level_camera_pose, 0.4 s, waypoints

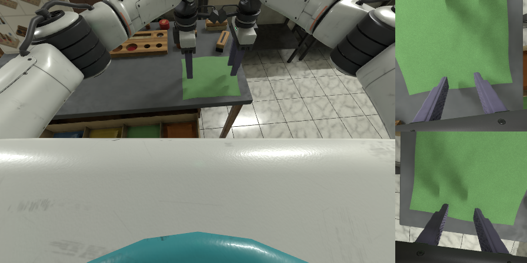R 149 407 485, 0 100 -1, -10 1 100, 51. L -36 406 468, 0 100 0, 9 0 -100, 52. Base. Head 0 66. Camera 1253, 0 91 41, 100 0 0
R537602371500600499490501600051 L491602367500600500509500400052 B500500500 E500500

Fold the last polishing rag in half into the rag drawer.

R537610373500600500490500600051 L491610369500600500510500401053
